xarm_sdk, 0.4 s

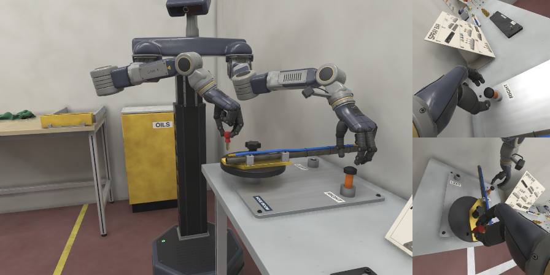R 546 7 154, 0 0 -100, 48 88 0, 13, tips 15 33 124, 23 59 126, 7 62 125, -10 43 56, -22 42 51. L 735 295 111, 0 0 -100, -99 -10 0, 46, tips 15 -16 124, 24 -77 125, 6 -77 125, -10 -40 66, -22 -40 59. Base. Camera 1326 -241 345, -94 22 -24, 23 97 -1
right.set_servo_cartesian([545.7, 7.2, 154.3, 179.9, -0.1, 151.3])
right.set_gripper_position(115)
right.move_thumb(15.5, 32.5, 124.4)
right.move_index(23.4, 59.3, 125.9)
right.move_middle(6.9, 61.7, 125.3)
right.move_ring(-10.0, 43.0, 55.8)
right.move_little(-21.7, 41.5, 51.2)
left.set_servo_cartesian([734.9, 295.0, 110.9, -179.8, 0.1, -84.2])
left.set_gripper_position(403)
left.move_thumb(14.6, -16.5, 124.2)
left.move_index(23.9, -76.7, 125.2)
left.move_middle(6.1, -77.3, 125.2)
left.move_ring(-9.9, -40.2, 65.7)
left.move_little(-21.6, -39.5, 59.1)
base.move(0.0, 0.0, 0.0)

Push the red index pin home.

right.set_servo_cartesian([545.6, 7.1, 154.5, 179.9, -0.1, 151.3])
right.set_gripper_position(5)
right.move_thumb(16.9, 52.4, 117.5)
right.move_index(21.4, 49.1, 122.5)
right.move_middle(6.3, 51.8, 120.8)
right.move_ring(-10.1, 43.2, 55.4)
right.move_little(-21.1, 40.6, 52.0)
left.set_servo_cartesian([710.9, 293.1, 133.9, -179.8, 0.1, -86.0])
left.set_gripper_position(406)
left.move_thumb(14.6, -16.2, 124.2)
left.move_index(23.8, -76.8, 125.2)
left.move_middle(6.1, -77.4, 125.2)
left.move_ring(-9.9, -40.1, 65.7)
left.move_little(-21.3, -39.5, 58.5)
